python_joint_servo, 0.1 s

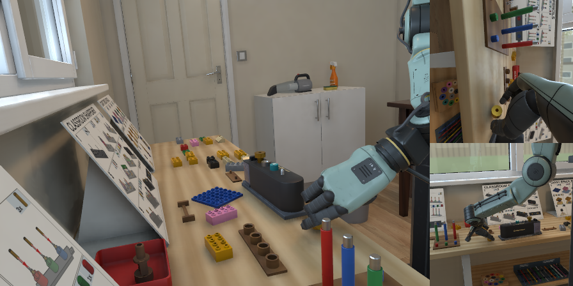R joints -35 5 61 -63 -61 41, 525 81 27, 11 -71 -70, 99 15 0, 26, tips 19 24 149, 20 88 150, 8 52 89, -13 48 80. Torso joints 783. Base. Camera 955 542 325, -42 -88 -21, -89 45 -9
arm.servo_j([-0.613, 0.086, 1.060, -1.106, -1.059, 0.721])
arm.gripper.move(0.026)
arm.move_thumb(0.019, 0.024, 0.149)
arm.move_index(0.020, 0.088, 0.150)
arm.move_middle(0.008, 0.052, 0.089)
arm.move_ring(-0.013, 0.048, 0.080)
torso.move(0.783)
base.move(0.000, 0.000, 0.000)

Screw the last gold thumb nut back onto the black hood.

arm.servo_j([-0.618, 0.103, 1.007, -1.138, -1.056, 0.758])
arm.move_thumb(0.019, 0.024, 0.148)
arm.move_index(0.019, 0.088, 0.150)
arm.move_middle(0.008, 0.052, 0.090)
